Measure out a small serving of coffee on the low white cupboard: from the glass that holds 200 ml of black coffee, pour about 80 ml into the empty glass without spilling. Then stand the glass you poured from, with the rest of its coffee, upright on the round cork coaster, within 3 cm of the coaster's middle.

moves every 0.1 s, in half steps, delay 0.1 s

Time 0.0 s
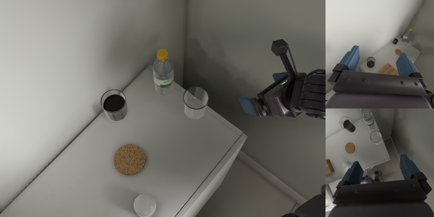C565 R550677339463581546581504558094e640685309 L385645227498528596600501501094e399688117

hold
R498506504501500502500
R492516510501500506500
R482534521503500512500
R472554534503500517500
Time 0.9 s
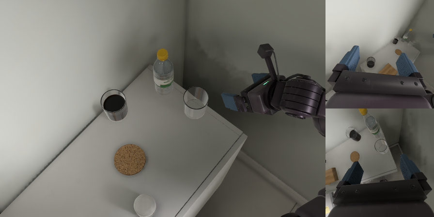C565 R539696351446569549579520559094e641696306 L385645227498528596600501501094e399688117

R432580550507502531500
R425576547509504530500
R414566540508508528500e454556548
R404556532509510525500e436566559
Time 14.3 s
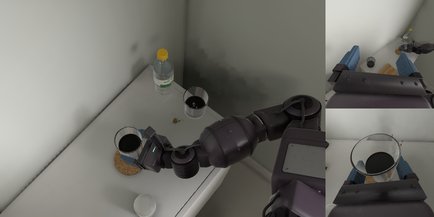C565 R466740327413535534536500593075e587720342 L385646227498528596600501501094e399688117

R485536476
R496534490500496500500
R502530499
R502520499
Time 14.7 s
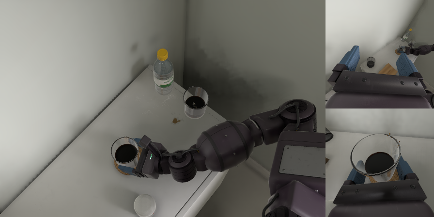C565 R464747324411536529531499595075e587725341 L385645227498528596600501501094e399688117

R502514499
R500508500
R500504500
hold
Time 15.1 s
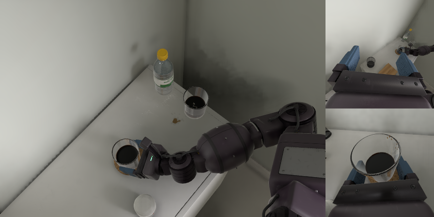C565 R464749324411535529531500595075e587726340 L385645227498528596600501501094e399688117

hold
R500502500499500498519
hold
hold
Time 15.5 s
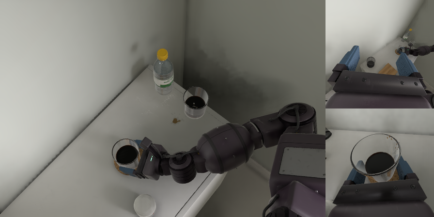C565 R464750324411535529531500595075e587727340 L385646227498528596600501501094e399688117

hold
hold
hold
R504498500
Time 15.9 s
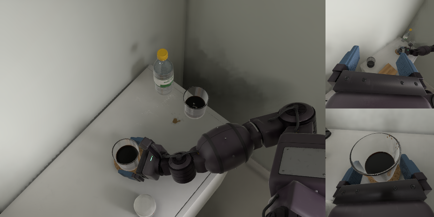C565 R464750324411536529531500595094e587727340 L385646227498528596600501501094e399688117

R508496497
R520488494501498502500e523492495
R535476492500498504500
R547466492503494512500
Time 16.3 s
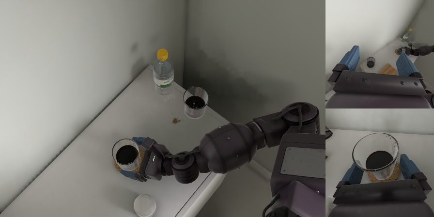C565 R468748323411535528530500595094e591724339 L385646227498528596600501501094e399688117

R543458494507488522500
R539458494508484528500
R535458495509482532500
R533456496507482533500
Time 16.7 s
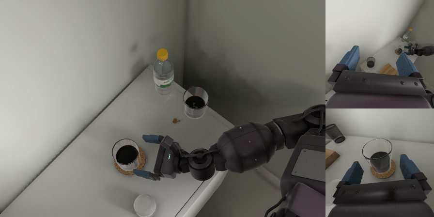C565 R476739322404517521521500598094e605722333 L385646227498528596600501501094e399688117

R535454499507482533500
R539448502506482532500
R544442506504486528500
R540446508501490521500
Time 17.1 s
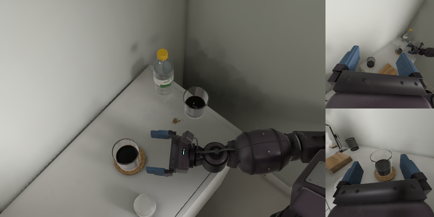C565 R484728323401495509509500600094e617731318 L385646227498528596600501501094e399688117

R529458505500494512500
R517476504
R506488501
R501498502
